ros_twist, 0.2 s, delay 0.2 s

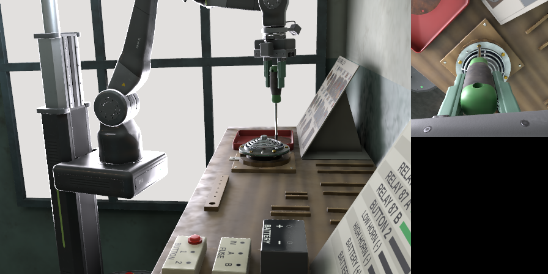R 583 4 221, 1 0 -100, 91 -41 1, 31. Base. Camera 893 -1253 378, -38 90 -23, 93 38 -4

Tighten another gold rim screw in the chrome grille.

twist: {linear: {x: -0.003, y: 0.009, z: 0.000}, angular: {x: 0.00, y: 0.01, z: -2.05}}
gripper: {position: 0.021}
cmd_vel: {linear: {x: 0.000, y: 0.000}, angular: {z: 0.00}}
